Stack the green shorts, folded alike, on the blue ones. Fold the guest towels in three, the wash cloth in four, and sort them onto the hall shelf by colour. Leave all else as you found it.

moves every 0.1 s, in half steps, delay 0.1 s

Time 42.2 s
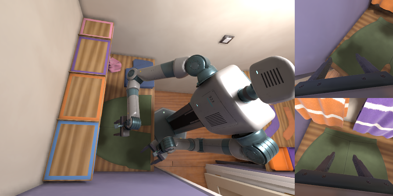C568 R485773284457590499496499600074e517723368 L543776234463587467434500575098e644756255

R447536445498502512496 L509518482497498503491
R447536447499502510500 L507520481497498501500
R442534448499502510495 L505520479497498501492
R441534452499504510500 L504522478499496504500
R438532455498504512496e497498442 L504522478499496504492
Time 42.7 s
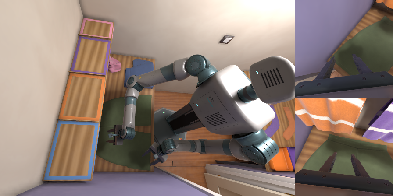C568 R471782270449586500499499600060e517725355 L545780230463586465432500574072e648756253

R439530457498504512500 L503524480499498504500
R438530459499502510500 L501524479497498501497
R437530461 L499530478
R435530462 L500536477499500502496
R431530467499500502500 L500544475
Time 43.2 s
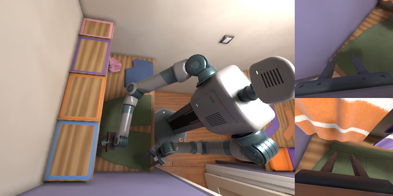C568 R458790261443582501501500600056e517724341 L545786225462585463431500572061e651756251

R432528472 L502548475
R440522479 L501542479e507500479
R452516485 L502534484500500500500e505500480
R473508493 L501518490
R488502498 L501506496500500500503
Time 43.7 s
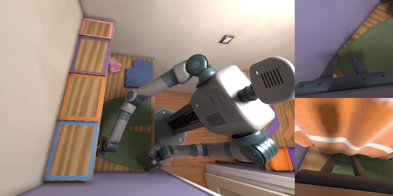C568 R442797254443582501502500600056e516720328 L544796220461585463431500572057e654756247

hold
L502498501500500500496
hold
hold
hold
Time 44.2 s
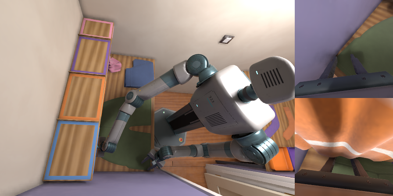C568 R440797254443582501501500600056e516720327 L544797219461585463431500572056e654756246

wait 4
R501498503 L501498503
hold
hold
hold
R504498501
R504502501 L503502499
R502504501 L503506499
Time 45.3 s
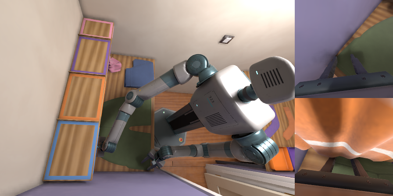C568 R440798254443582501501500600056e516720327 L544797219461585463431500572056e654756246

R503508499 L504508499
R503508499 L504508499
R504508501 L504508499
R504506501 L504508499
R503506503 L502508501
